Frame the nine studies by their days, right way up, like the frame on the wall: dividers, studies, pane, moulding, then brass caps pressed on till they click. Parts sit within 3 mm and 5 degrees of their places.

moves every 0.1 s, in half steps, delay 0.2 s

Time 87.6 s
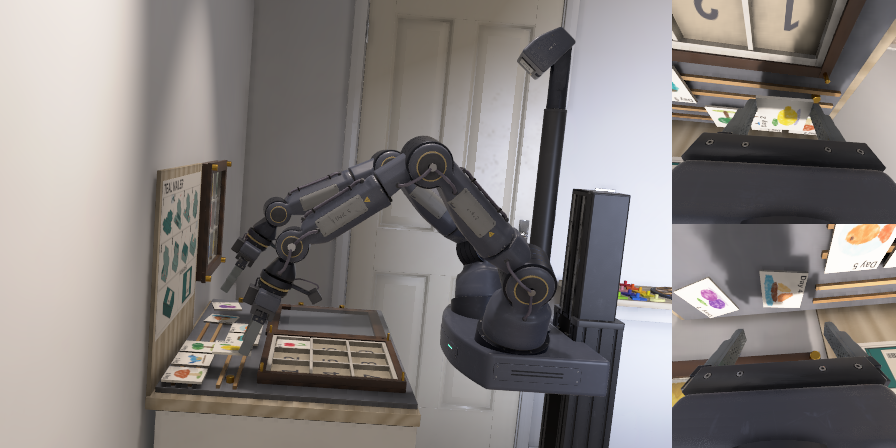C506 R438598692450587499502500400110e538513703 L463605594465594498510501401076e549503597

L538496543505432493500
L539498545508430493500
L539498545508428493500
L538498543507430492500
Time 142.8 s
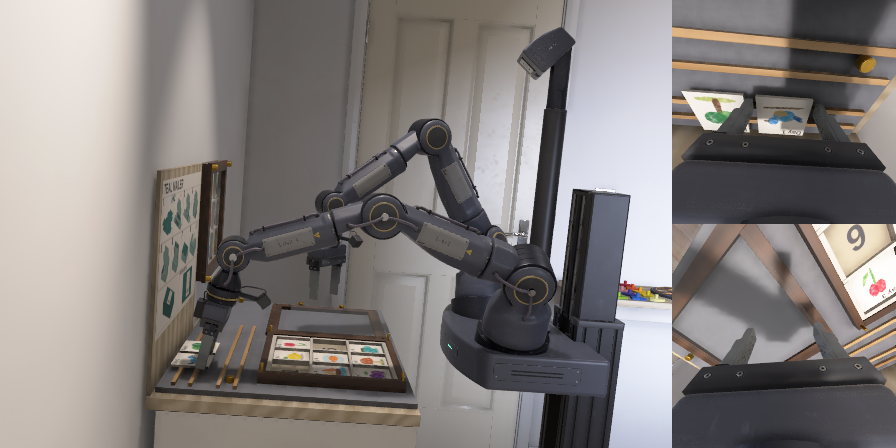C506 R501597679500600500444500417081e562492697 L441618599479598499502499400085e528536606

L503498501500500500487
hold
hold
hold
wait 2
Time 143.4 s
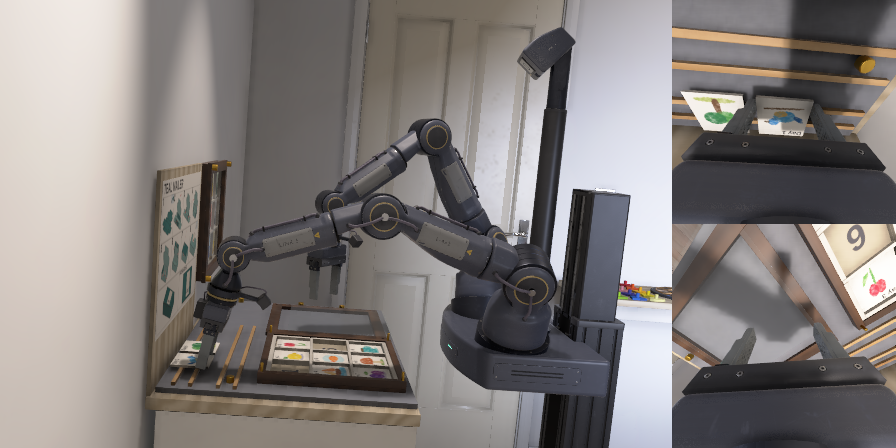C506 R501597679500600500444500417081e562492697 L441618599479598499502499400076e528536606

L503490501
L503474501
L503458501
L503448501
L516442500501500497500
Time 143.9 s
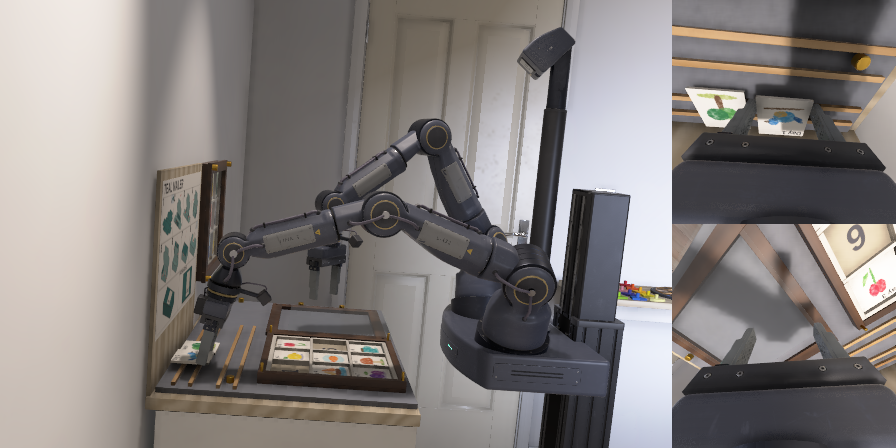C506 R501597679500600500444500417081e562492697 L441614599479598499502499400076e529533606

L540442498502500495500
L570456495500500491500e535424505
L597476493500500488500e544418505
L613492494500500484500
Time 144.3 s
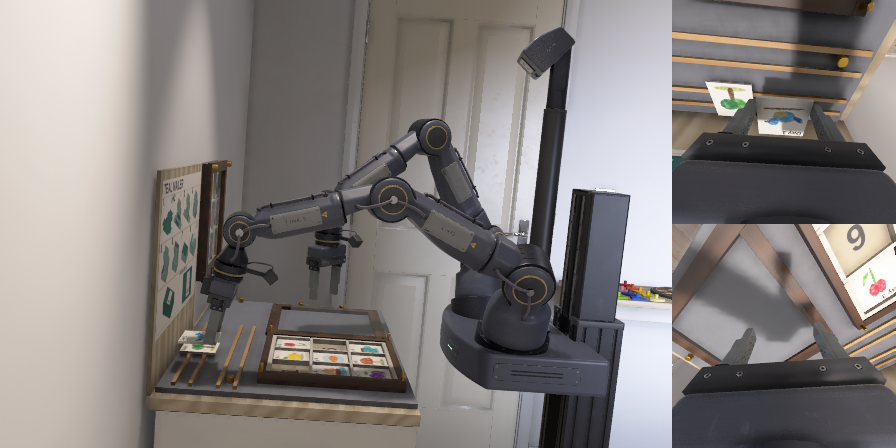C506 R501597679500600500444500417081e562492697 L446604598481598500502500400076e531526606

L620496490500498484500
L620496490500498484500
L619496491500500484500
L609504494500500484500
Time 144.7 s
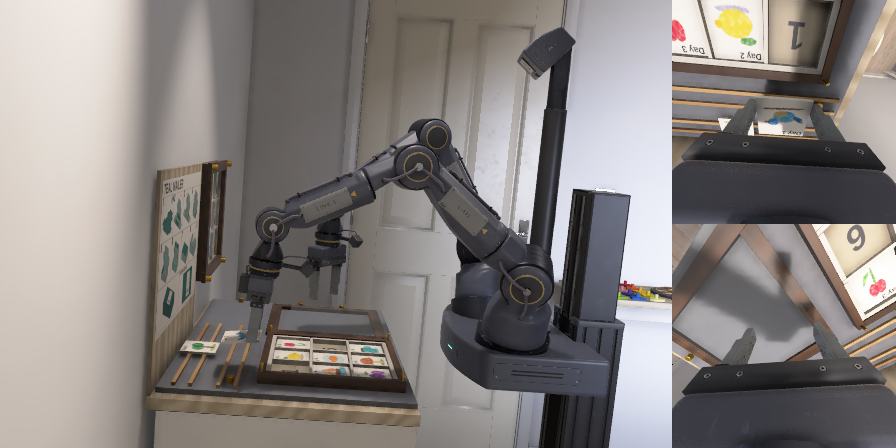C506 R501597679500600500444500417081e562492697 L469602597491600500502500400076e542509606

L588516494501500486500
L562528495
L529534498500500496500
L509528500
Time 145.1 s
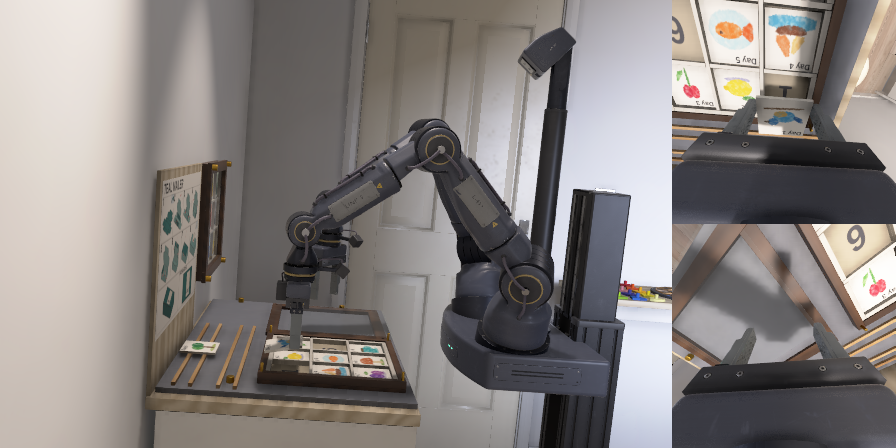C506 R501597679500600500444500417081e562492697 L489604596501600501502501400076e551500604

L501516502
hold
hold
hold
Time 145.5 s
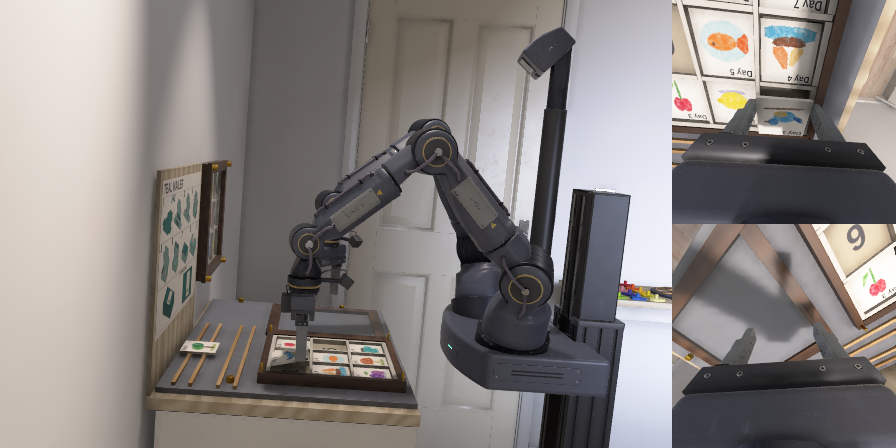C506 R501597679500600500444500417081e562492697 L491609595502600500502500400076e550501604

L504502500
L506510499
L504518500499500503500
L503522501
L503518501
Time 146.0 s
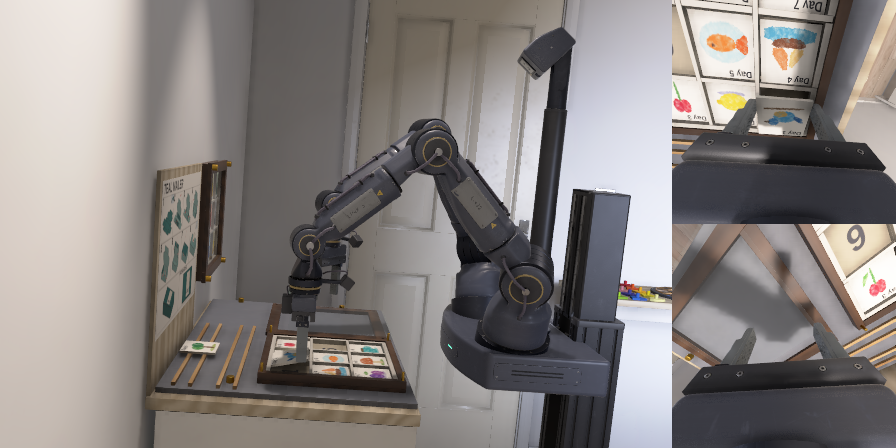C506 R501597679500600500444500417081e562492697 L492610595502600500502500400076e550501604

L502510499
L501504502
L501500502
hold
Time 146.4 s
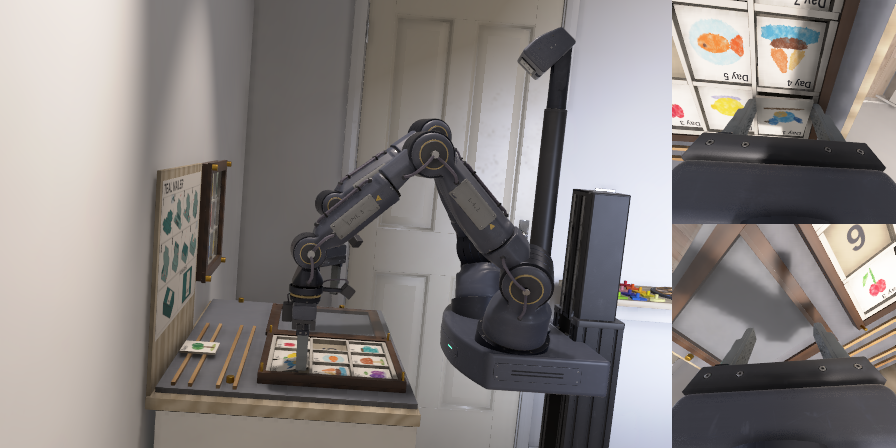C506 R501597679500600500444500417081e562492697 L492614595501600500502500400076e549502604

hold
L502498499500500500510
L503498501500500500505
hold
L501498502
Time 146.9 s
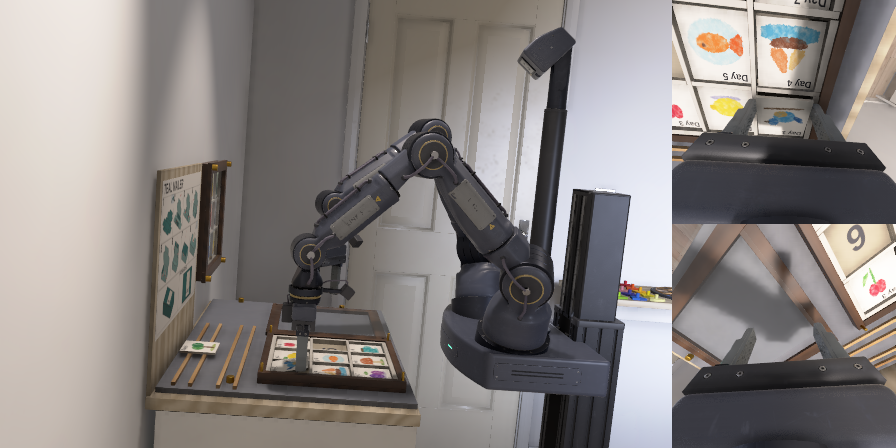C506 R501597679500600500444500417081e562492697 L492614595501600500502500400076e548502604

hold
hold
R503498517 L503490501
R502498545 L503476501
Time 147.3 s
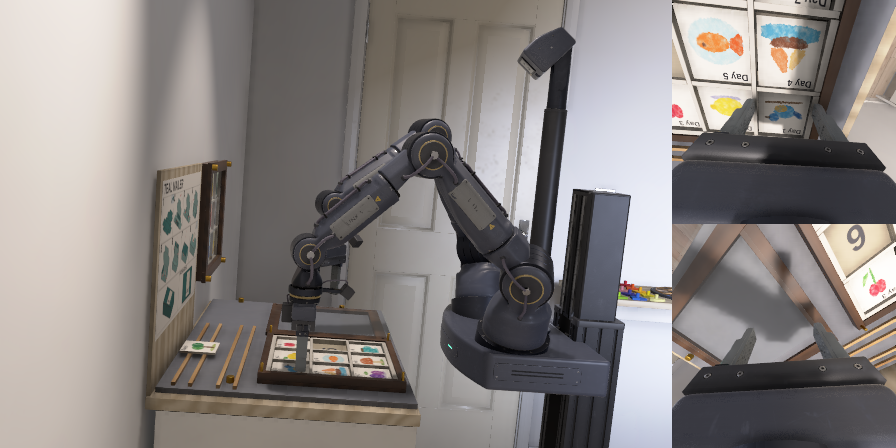C506 R501597679500600500444500417081e562492697 L491614595501600500502500400081e548503604

R502498568 L501460502
R502500577 L499452503
R499500560 L485454511499500503505
R501498530 L459464525500500509500
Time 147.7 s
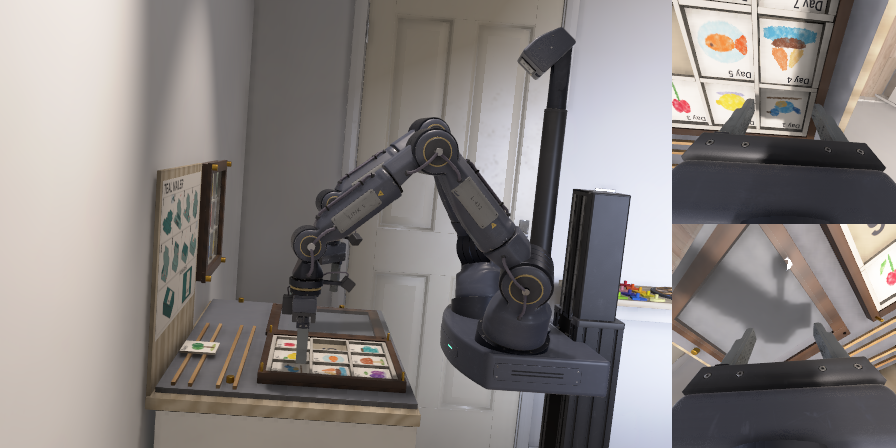C506 R501597690500600500444500417081e562490704 L491608595501600500502500400081e552500603

R502498508 L432478538500500516500
L414492546499500519500
L408500552500500521500
L405500556500500521500
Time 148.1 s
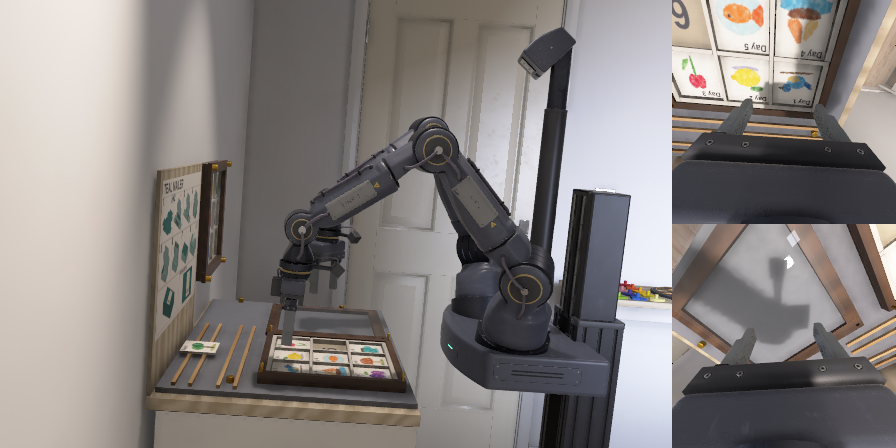C506 R501597694500600500444500417081e562490706 L479603602492600500502500400086e549501607

L404500554499500523500
L404500554499502523500
L408500552501500522500
L409500551501500522500
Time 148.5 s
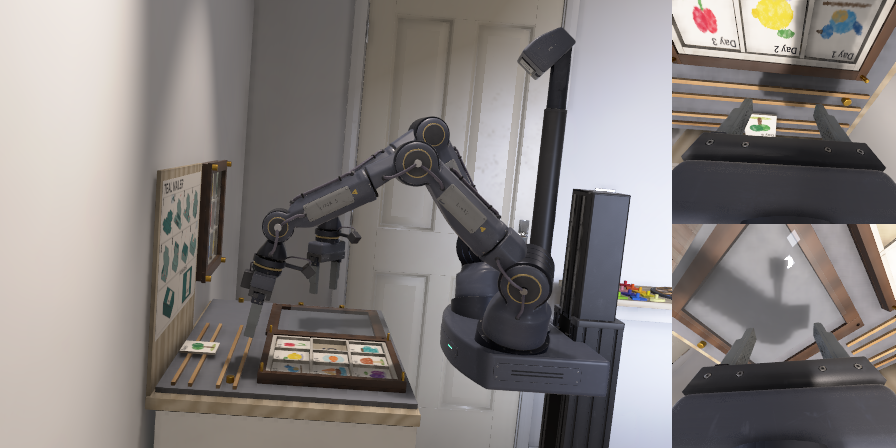C506 R501597694500600500444500417081e562490705 L458603613477597499502500400086e542510614

L423512543499500519500
L448532529501500513500
L475544512499500507500e479540516
L492542502e485530511
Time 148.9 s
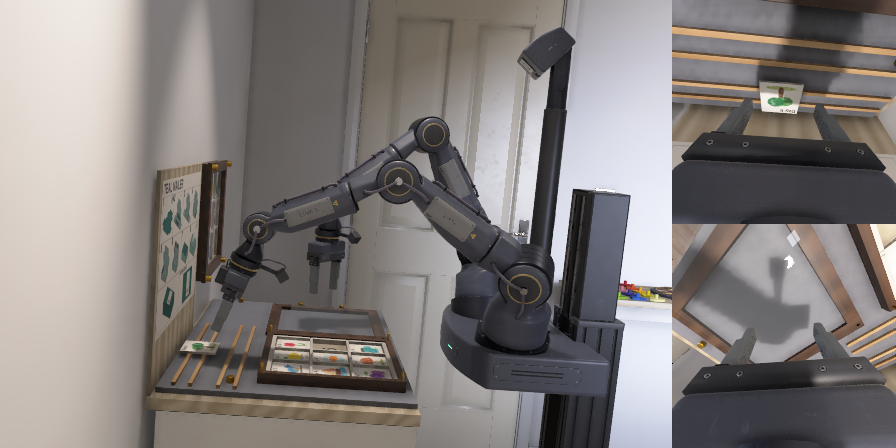C506 R501597694500600500444500417081e562490705 L442606622465594499502500400086e535520619

L501528502e491518505
Le496510500
hold
L502498499
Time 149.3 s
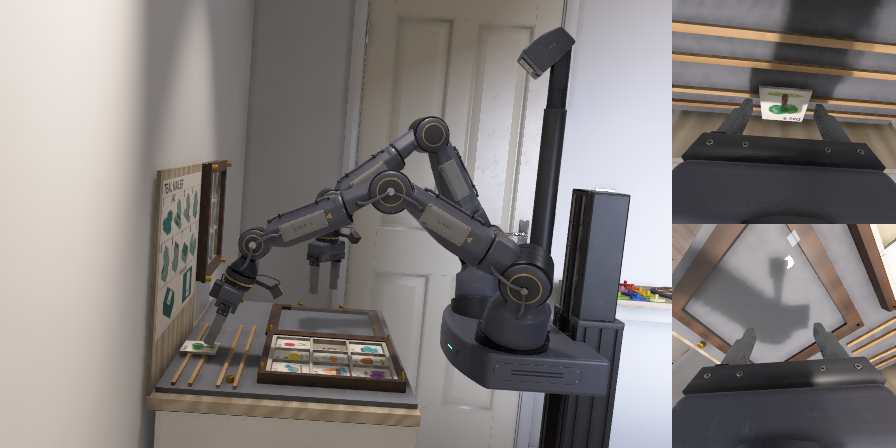C506 R501597694500600500444500417081e562490705 L441613622464593499502500400086e533524620

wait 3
R502500499
hold
hold
R502498499
hold
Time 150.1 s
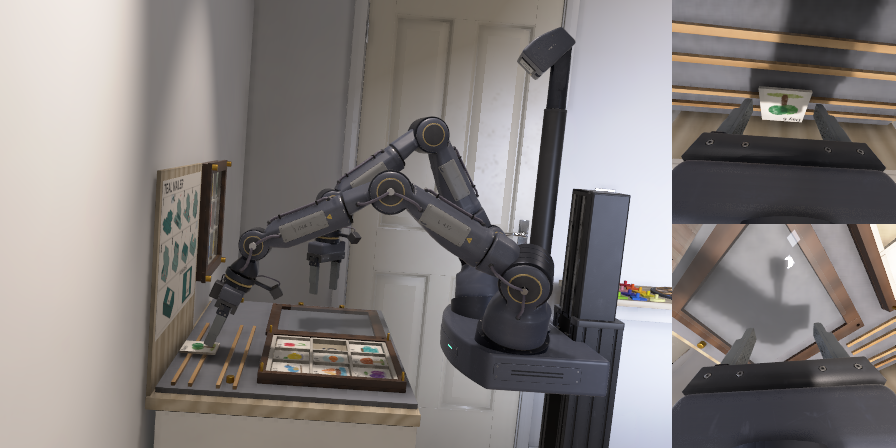C506 R501597694500600500444500417081e562490705 L441613622464593499502500400086e533524620

L503500501
L503510501
L502522499503500501500
L503524498
L503514498
L503506501
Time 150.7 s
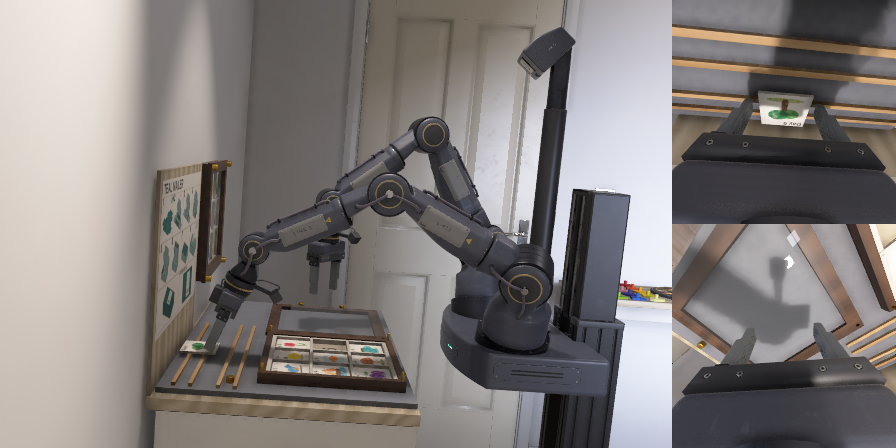C506 R501597694500600500444500417081e562490705 L441616622464593500502501400086e532525620

hold
hold
hold
L502498499500500500486
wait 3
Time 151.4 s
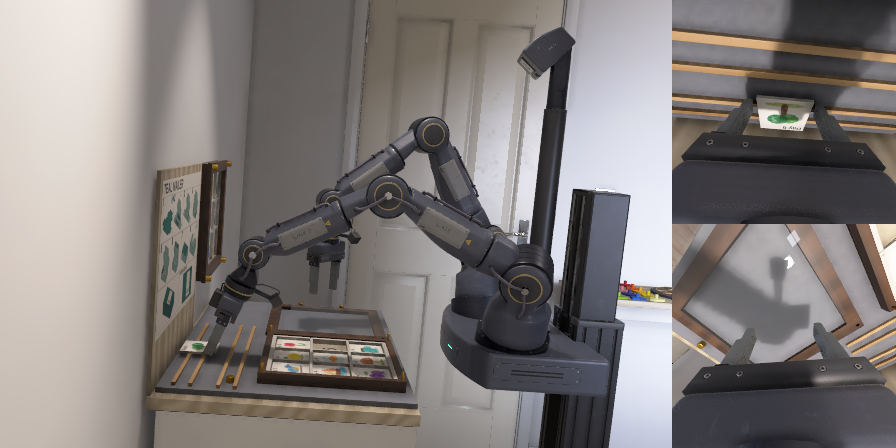C506 R501597694500600500444500417081e562490705 L441618622464593500502501400086e532526620

hold
hold
L503490501
L503476501
L502458499
